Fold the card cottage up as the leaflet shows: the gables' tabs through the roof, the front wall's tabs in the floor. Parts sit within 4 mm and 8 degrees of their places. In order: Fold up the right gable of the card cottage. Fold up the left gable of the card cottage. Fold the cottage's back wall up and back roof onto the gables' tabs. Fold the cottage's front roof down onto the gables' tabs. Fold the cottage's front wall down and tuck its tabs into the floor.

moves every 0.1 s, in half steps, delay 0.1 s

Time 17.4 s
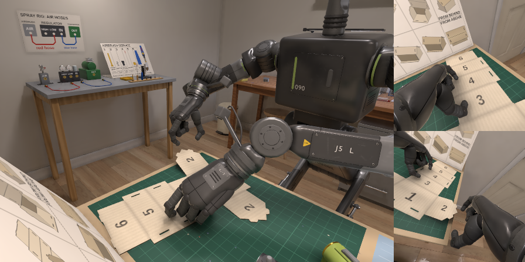C522 R493572411513598483421500439038t516511614i515584616m506543567r490541558l478541553e499554508 L496580349474590534578500562040t515491616i516415616m506456574r490460566l479461560e606539333

R516526479m500501505r500500502l500500503 Lt499500500
R522500469r500500502l500500503
R525466468r500500502
R528442468r500500502l501499502
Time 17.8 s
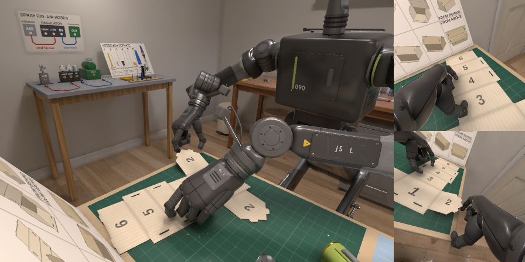C522 R496578410516596479421500439040t515509616i515584616m506544573r490541563l478540557e501557510 L496580349474590534578499562040t515491615i516415616m506456574r490460566l479461560e606539333

R536430458r500500502 Li499501500
R544436444r500500502
R552452433
R559472426
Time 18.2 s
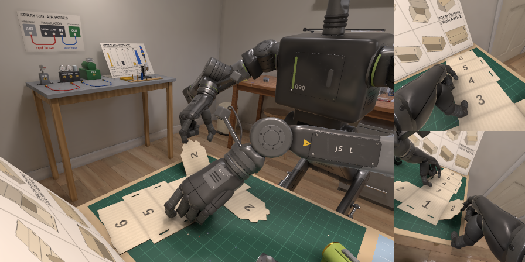C522 R503566401516596479421500439040t515509616i515584616m506544574r490541565l479539559e498556495 L496580349474590534578500562040t515491615i515416616m506456574r490460566l479461560e606539333

R560496424i500500501
R555518428e518508420
R548538440
R539550453
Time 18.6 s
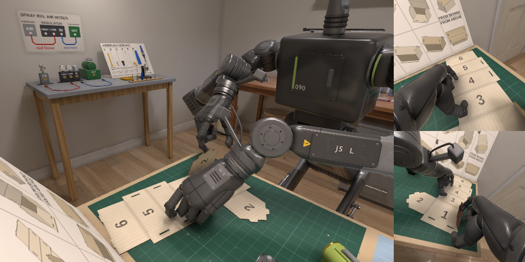C522 R515565386516597480421500439040t515509616i515585617m506544574r490540566l479539559e501557475 L496580349474590534578500562039t515491615i515416616m506456574r490460566l479461560e606539333

R528550468
R519544479
R511536488i500499499 Li501500500
R506526494
